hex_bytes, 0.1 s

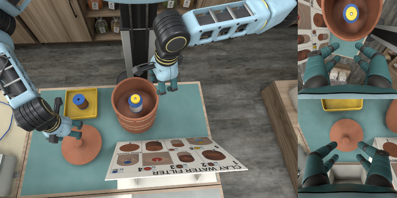R -272 648 142, 1 100 0, 100 -1 7, 46, tips 19 -31 131, 19 32 131, -19 32 131, -19 -31 131. L 55 504 277, 0 100 0, -34 0 94, 35, tips 19 25 131, 19 -26 131, -19 -26 131, -19 25 131. Base. Camera 818, 3 92 40, 100 -3 0

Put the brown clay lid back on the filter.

7E87FE88280080080095F8008008008008008008008008008008008007737DD7E97FF7FE742AF8800800800800800800800800800800800800800800800
